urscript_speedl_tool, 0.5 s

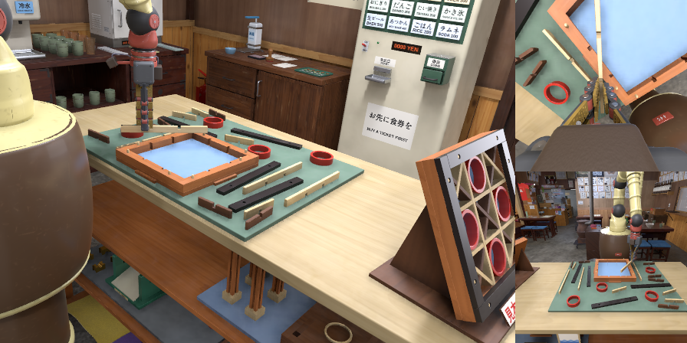R -283 413 1153, -1 100 0, 23 0 -97, 7. Base. Camera 507, 4 42 91, 100 -8 0

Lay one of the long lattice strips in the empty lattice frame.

speedl(in_tool([0.087, 0.018, 0.000, 0.00, 0.00, 0.71]), a=5)
rq_move(255)
set_base([0.000, 0.000, 0.000])
